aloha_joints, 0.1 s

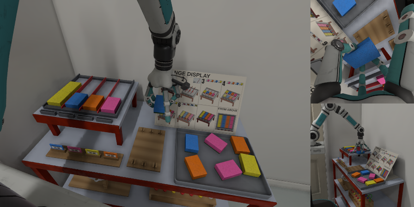R joints 6 26 108 0 47 -106, 567 -55 227, 0 -1 -100, -17 99 -1, 54, tips 0 -35 146, 110 -35 132, 20 28 147, -20 28 147, -110 -36 132. Torso joints 759. Base. Camera 99 -156 596, 76 20 -62, 29 -96 5
[0.107, 0.446, 1.877, -0.008, 0.819, -1.841, 0.34, 0.000, -0.035, 0.146, 0.110, -0.035, 0.132, 0.020, 0.028, 0.147, -0.020, 0.028, 0.147, -0.110, -0.036, 0.132, 0.759, 0.000, 0.000, 0.000]

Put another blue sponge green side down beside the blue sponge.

[0.030, 0.437, 1.875, 0.003, 0.829, -1.772, 0.33, 0.000, -0.034, 0.146, 0.110, -0.035, 0.132, 0.020, 0.028, 0.147, -0.020, 0.027, 0.146, -0.110, -0.036, 0.132, 0.759, 0.000, 0.000, 0.000]
